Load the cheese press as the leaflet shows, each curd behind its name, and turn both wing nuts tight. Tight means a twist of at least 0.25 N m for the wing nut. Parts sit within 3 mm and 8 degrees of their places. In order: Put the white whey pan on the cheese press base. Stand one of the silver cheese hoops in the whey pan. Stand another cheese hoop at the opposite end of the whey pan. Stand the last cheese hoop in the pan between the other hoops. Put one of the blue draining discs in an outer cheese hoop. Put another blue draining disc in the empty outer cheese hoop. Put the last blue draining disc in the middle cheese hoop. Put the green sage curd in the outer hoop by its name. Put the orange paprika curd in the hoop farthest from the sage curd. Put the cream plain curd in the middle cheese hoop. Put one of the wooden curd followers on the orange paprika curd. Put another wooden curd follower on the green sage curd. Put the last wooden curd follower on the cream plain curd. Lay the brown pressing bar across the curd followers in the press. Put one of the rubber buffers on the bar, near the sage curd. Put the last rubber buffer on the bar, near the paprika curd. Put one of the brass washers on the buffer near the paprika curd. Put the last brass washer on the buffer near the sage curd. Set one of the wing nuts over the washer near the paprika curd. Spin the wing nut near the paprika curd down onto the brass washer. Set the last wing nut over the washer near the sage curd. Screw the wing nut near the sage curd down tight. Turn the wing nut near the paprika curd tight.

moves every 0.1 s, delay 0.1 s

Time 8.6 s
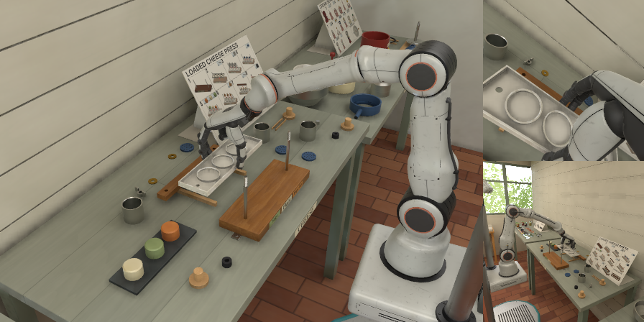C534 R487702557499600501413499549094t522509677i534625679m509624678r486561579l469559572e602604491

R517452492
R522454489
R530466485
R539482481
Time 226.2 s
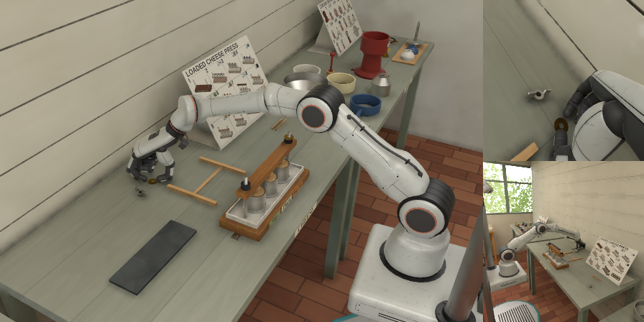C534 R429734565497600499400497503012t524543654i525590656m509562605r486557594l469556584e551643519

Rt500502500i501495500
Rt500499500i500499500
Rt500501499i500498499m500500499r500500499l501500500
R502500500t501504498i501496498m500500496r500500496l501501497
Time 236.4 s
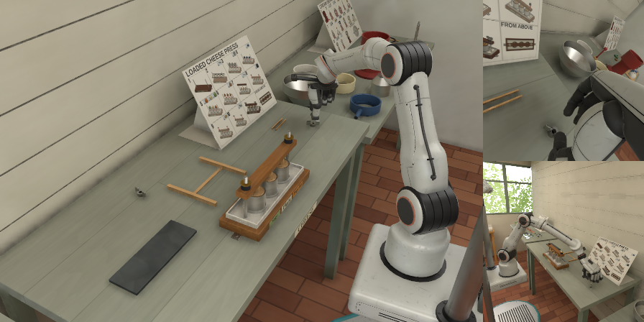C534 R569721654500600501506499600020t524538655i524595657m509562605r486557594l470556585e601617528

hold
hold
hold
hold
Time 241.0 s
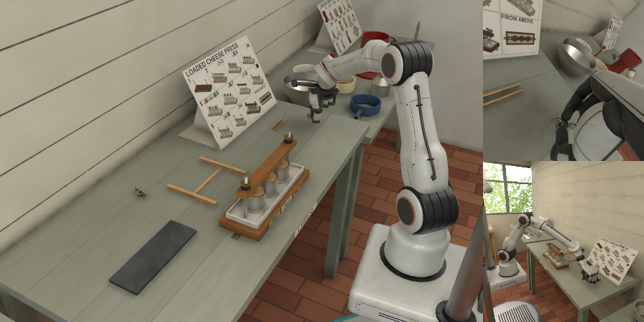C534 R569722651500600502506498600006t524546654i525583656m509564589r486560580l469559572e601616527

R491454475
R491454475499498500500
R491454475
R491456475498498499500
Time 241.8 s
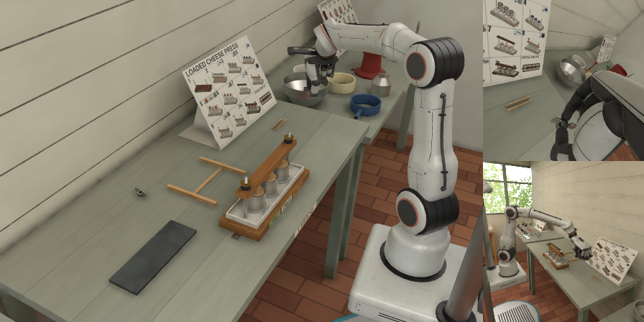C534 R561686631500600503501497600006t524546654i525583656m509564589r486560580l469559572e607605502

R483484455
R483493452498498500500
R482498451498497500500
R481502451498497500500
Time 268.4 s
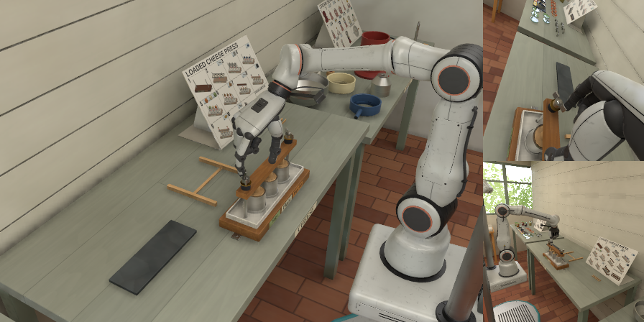C534 R513687523500600499418499442052t521518677i520621678m508562605r486557594l469555585e615603483

R515500487500496499500i501493500
R508500481499496499500i503494500
R500500479500495499500i503496500
R490500481500495499500
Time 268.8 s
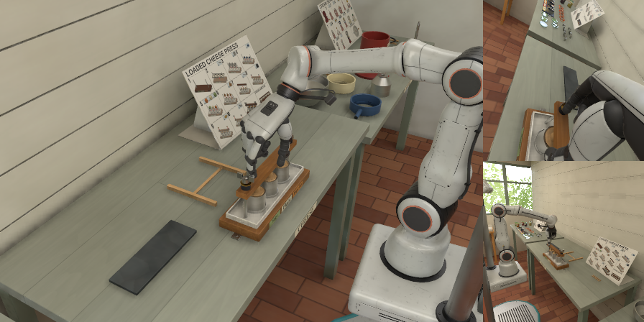C534 R518687519499600500421499439048t521518677i520613678m508562605r486557594l469555585e619603479

R483500486499496499500i501502501
R479500496499496499500i500504501
R478500504500496500500i500506501
R481501513500496501500i500506500
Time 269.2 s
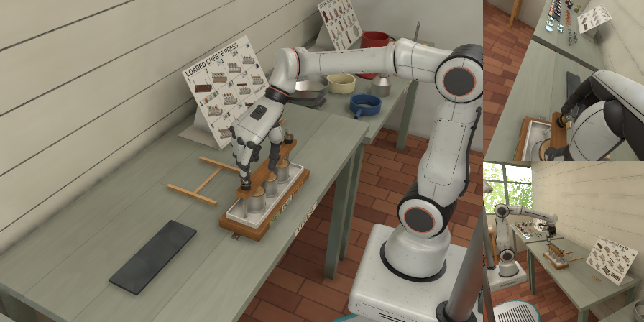C534 R511687514501600500426501433047t521518677i523611678m508562605r486557594l469555585e616603482

R487500520500496501500i499506500
R496500523500496501500
R505500522500497501500i498501500
R513500517500497500500i498498500
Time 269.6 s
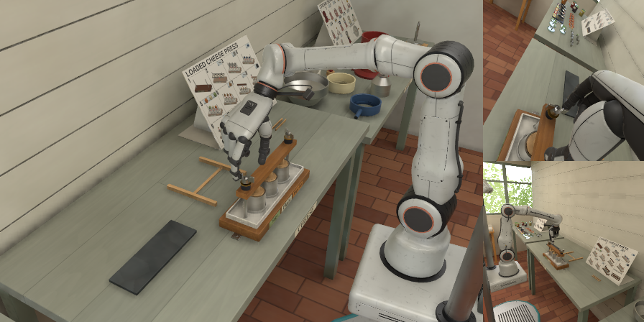C534 R506687522500600499431500428051t521518677i522619678m508562605r486557594l469555585e607603488

R518499512500496500500i499496499
R520499503500496500500i500494499
R520500494500497499500i500493500
R514500485500496499500i501494500
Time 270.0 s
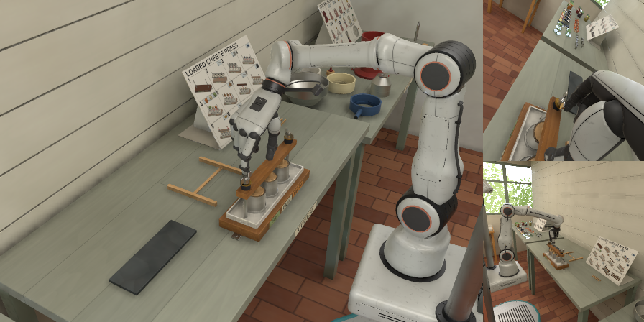C534 R512687526499600499434499425052t521518677i520619678m508562605r486557594l469555585e608603488

R507500480500495499500i502495500
R498500479500495499500i502499500
R489500482500496499500
R482500488500496500500i501504501
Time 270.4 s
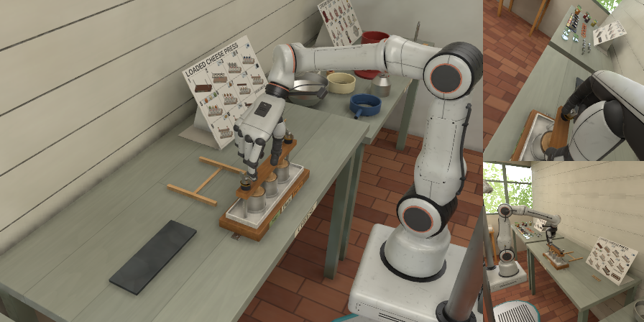C534 R515687518500600500439500421047t521518677i521609677m508562605r486557594l469555585e611603485

R478500496500496500500i500506501
R479500506500496500500i500506501
R481500514500496501500i499505500
R489500520500496501500i499504500
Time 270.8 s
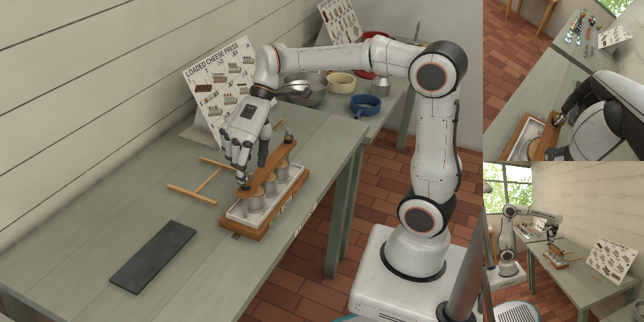C534 R507688516501600500444501417048t521518677i523613679m508562605r486557594l469555585e604604489

R497500523500497501500
R506500521500497501500i498499499
R513500517500497500500
R518499510500496500500i499495499
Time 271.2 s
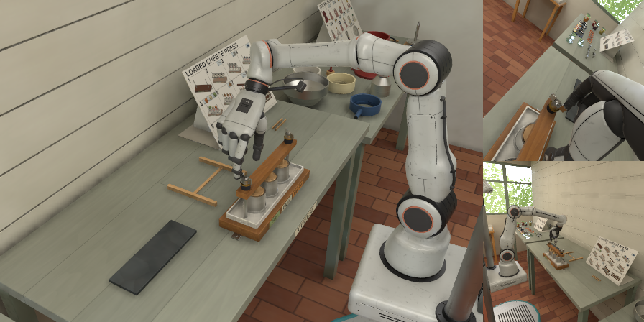C534 R506688526500600499449500414052t521518677i521620678m508562605r486557594l469555585e598605495

R520499501500496500500i500494500
R519499492500496499500i501493500
R515500485500496499500i502494501
R505500480500496499500
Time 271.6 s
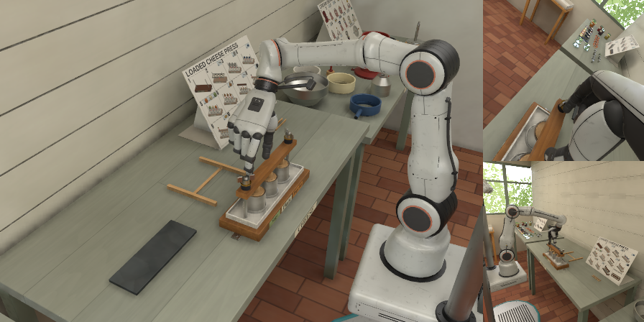C534 R513688525500600499454499411049t521518677i520613677m508562605r486557594l469555585e602605493

R497500478500495499500i502500501
R488500482500495499500i501503500
R481500488500496500500i501505500
R478500497500496500500i500507500
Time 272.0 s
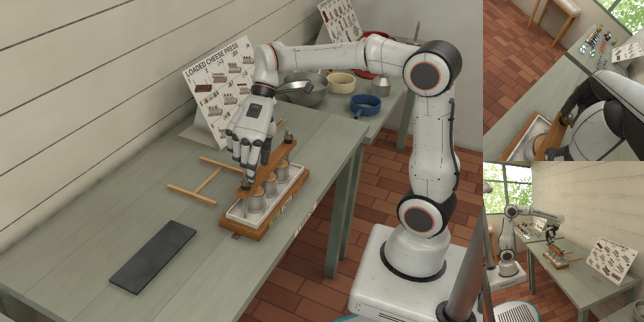C534 R510688518501600500460500409046t521518677i523609678m508562605r486557594l469555585e602604491

R478501505500496501500i499507500
R487500506i498506500
R496500503
Ri498500500
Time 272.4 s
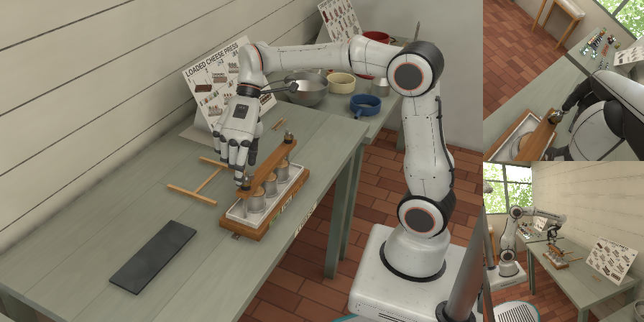C534 R503688518501600500464500407051t521518677i522618678m508562605r486557594l469555585e595606495

hold
R500497501t500502499i499501500
R500490501t501507492
R501484500500500500500t501512483
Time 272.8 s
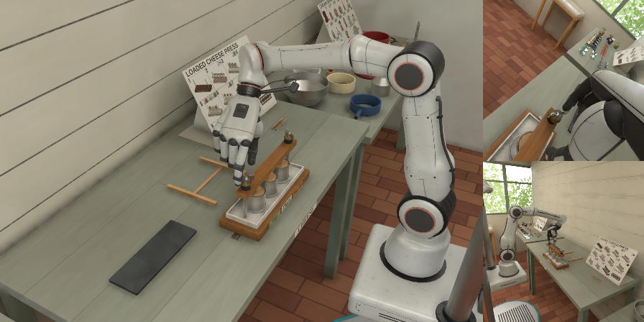C534 R503687518500600500464500407050t521519676i521620678m508562605r486557594l469555585e595606495

R501487496500499500500t500507487i500501500
R500494493499497500500t500503492
R499498492499496500500t501505493i500501500
R499499492499496500500t502509493i500497500
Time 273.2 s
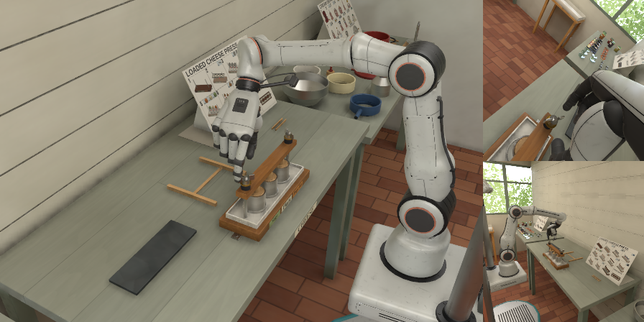C534 R503683516500600499467499406040t522529661i521621678m508562605r486557594l469555585e595606495

R500499491500496500500t502513493i501489500m501500497r500501497l501501498
R500499491500496500500t500500499i500496500m501500500r500501500l501500500
R500498491499497500500i500494496m500500501r500500501
R500500493499497500500t499494501i500492485l500500501
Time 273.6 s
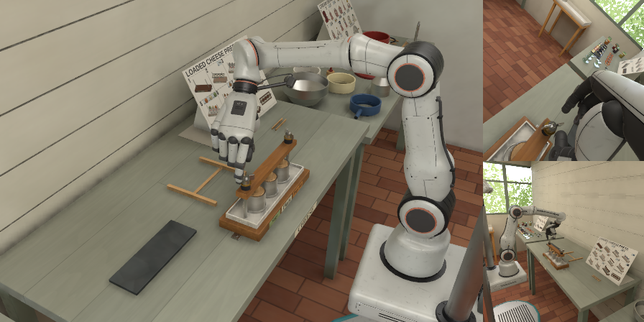C534 R502683513500600499472499404029t524538654i521614678m509562604r486558593l470555584e595606494

R500507495i502488479
R500516498i502490484
R501521500i501497493
R502521501t499495504i500497499
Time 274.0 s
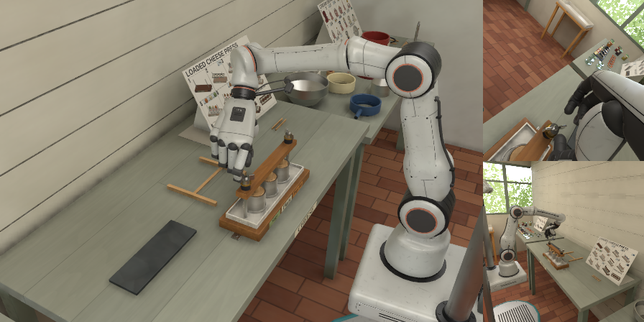C534 R502688511500600498474499403025t523534655i523599657m509562605r486557594l470555585e594606494

R502516500t500500504i501495499m500500499r500500499l501500499
R501510499t501509500i502489497m500500496r500500496l501501496
R501505500t501504497i500499500m500500501r500500499l501500500
Rm500500502r500500501l500500502
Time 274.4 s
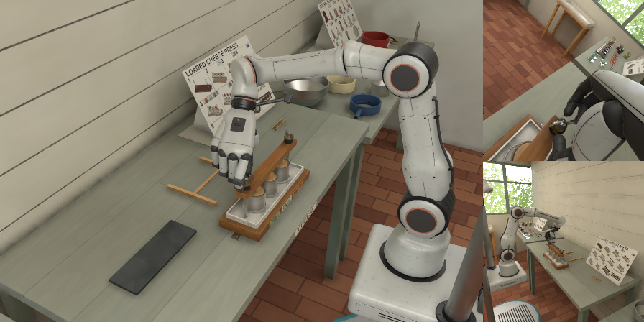C534 R502694511500600498474498403018t523537657i525592655m509562603r486557592l470556582e592607495

Rt500498498
Rl500500501
Rt500503500i500497500
R501498500500505500500t501507500i501495500
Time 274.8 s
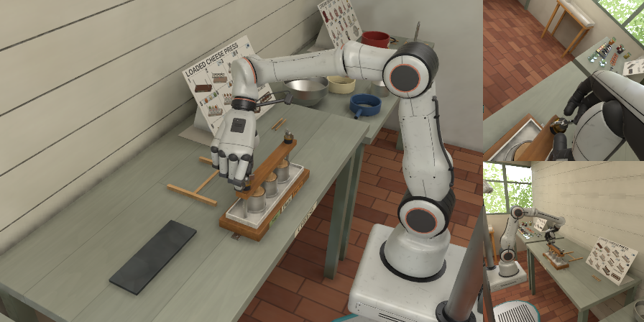C534 R502694511500600498474498403022t524536654i524596656m509562606r486557594l470556585e592607495

R501498500500511500500t501506500
R502498500500513500500i500495500
R502500500500514501500i500495500
R502499501500518501500t500501500i501495500
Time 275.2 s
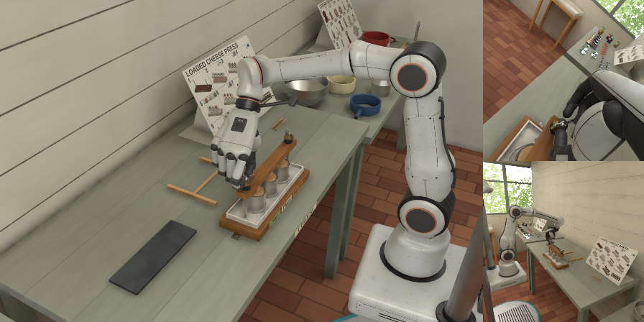C534 R502694511501600498460499408012t525543654i525591657m509562605r486557594l470556585e596606494

R502499501500523500500t500502500i501495500
R502499501500526501500t500503500i501495500
R502499500501527501500t500500501i499500500
R502499500501527501500t500503499i500497498m500500499r500500499l500500499
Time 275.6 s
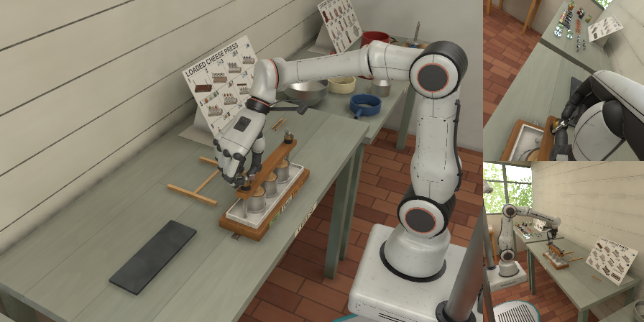C534 R502694511500600498431498428009t524544655i526586657m509562605r486557594l470556585e605604489

R502500500501527501500t501507497i501493496m500500496r500500496l501500496
R502500501501526501500t502511495i502489495m500499495
R502499500501526501500i501491496m500500495r500500496l501501496
R502499500501526501500t502511496i501490496m500500495r500500496l501501496
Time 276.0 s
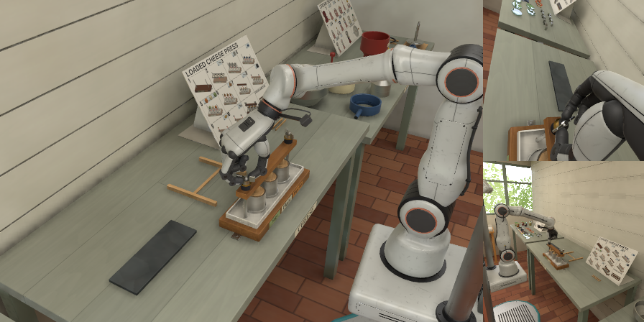C534 R503694512500600498408499460005t524546654i526584655m509561601r486557590l470556581e616603482

R502499500501526500500m500500496r500500496
R502499500501525500500m500500496r500501496l500501497
R502500500501524500500m500500496r500501496l500501497
R502500499502522500500m500500496r500501496l500501497
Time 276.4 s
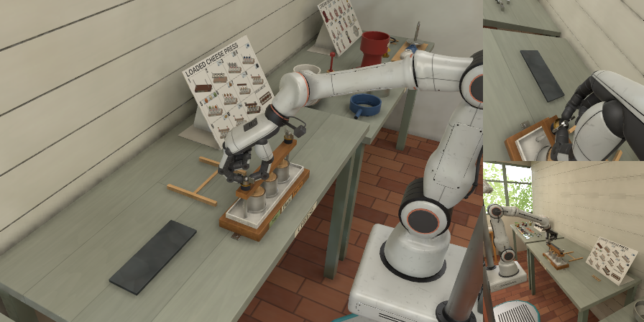C534 R503694512500600498400500497005t524547654i525584656m509561595r486557585l470557577e626604477

R502500499502521500500m500500496r499501496l500501497
R502500499501520500500
R502500499501520500500m500502498r499502498l500501498
R502500499501520500500
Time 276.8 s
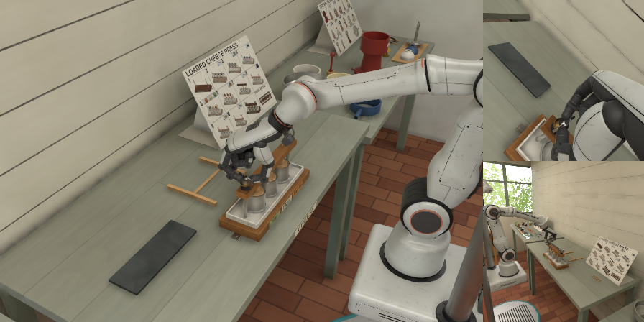C534 R503694512499600499404500529005t523547654i525584656m509562591r486558581l469559573e632605476

R502500499501521500500
R502501499501523499500m500501499r500502499
R502501499501524499500
R502500499501525499500
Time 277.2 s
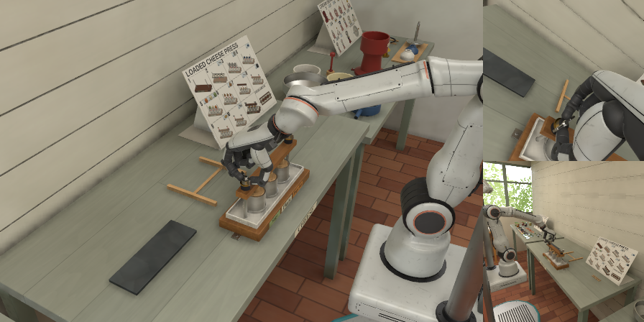C534 R503694512499600499418499558005t523547654i525584656m509564590r486560580l469559572e633605479

R502500499501526499500
R502500499501527499500
R502500499501527499500
R502500498501526498500
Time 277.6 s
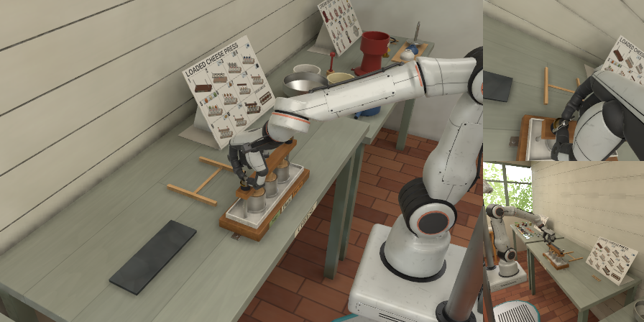C534 R504694511498600500447499585005t523547654i525584656m509564589r486561579l469559572e628604481

R501500498501526498500
R501501498501527498500
R501500498500527499500
R501500498500527499500
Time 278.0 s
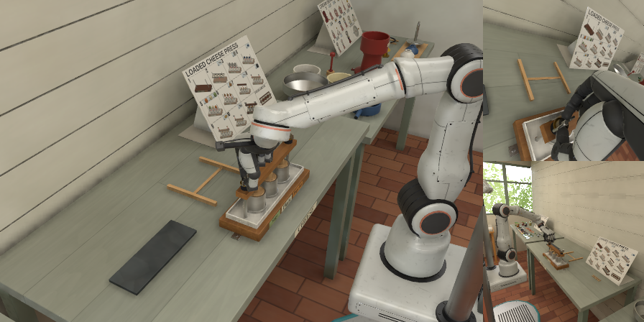C534 R504694511499600501484499599005t523548654i525584656m509564589r486561579l469559572e616603482

R501500498500526498500
R501500498500526498500
R501500498500526499500
R501500498500527499500
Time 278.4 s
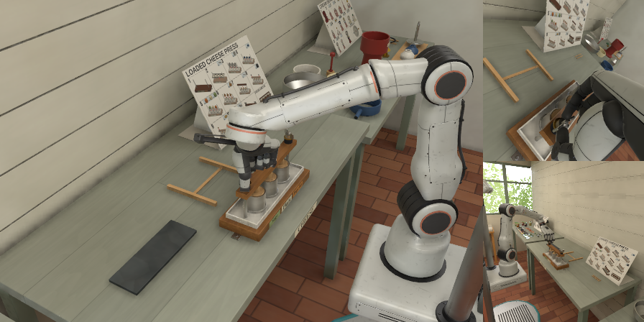C534 R504694511500600501523499597005t523548654i525584656m509564589r486561579l469559572e603604481

R501500498500527499500
R500500498500527499500
R500500498500527499500t504509497i502490496
R500500498500526499500
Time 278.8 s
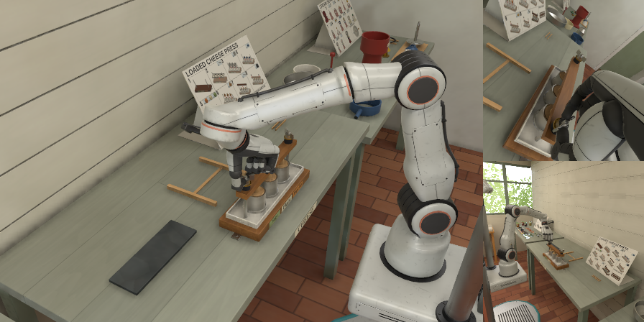C534 R504694510500600501559499581005t523548654i525584656m509564589r486561579l469559572e591606481

R500500498500527499500
R500500499500527499500
R499500499499523499500
R500500499499512499500
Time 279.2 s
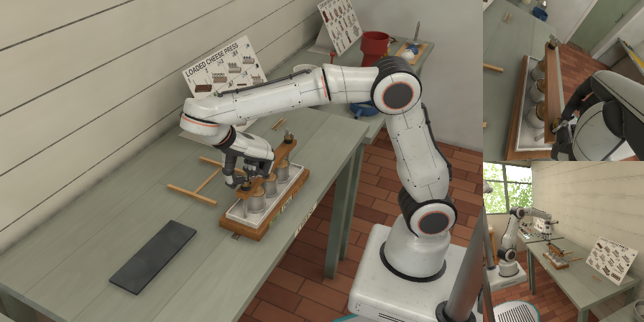C534 R504694510501600501585498553005t524548654i526584657m509564589r486561579l469559572e580610483

hold
R500500499500501500500
hold
hold
